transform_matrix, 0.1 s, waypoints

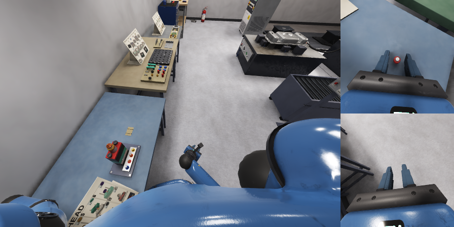R 328 -260 859, 43 -56 -71, -79 -61 0, 26. L 96 710 809, -70 2 -71, 3 100 0, 42. Base. Camera 102 -17 1646, 58 -14 -80, -24 -97 0
right matrix: 0.427 -0.794 0.432 0.328 -0.563 -0.608 -0.560 -0.260 0.707 -0.004 -0.707 0.859; gripper: 0.026
left matrix: -0.710 0.029 -0.704 0.096 0.023 1.000 0.018 0.710 0.704 -0.004 -0.710 0.809; gripper: 0.042
base: 0.000 0.000 0.000

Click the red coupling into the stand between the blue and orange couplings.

right matrix: 0.432 -0.794 0.428 0.328 -0.564 -0.608 -0.559 -0.261 0.704 0.000 -0.711 0.859
left matrix: -0.712 0.040 -0.701 0.096 0.029 0.999 0.027 0.710 0.701 -0.001 -0.713 0.804; gripper: 0.002
base: 0.000 0.000 -0.001
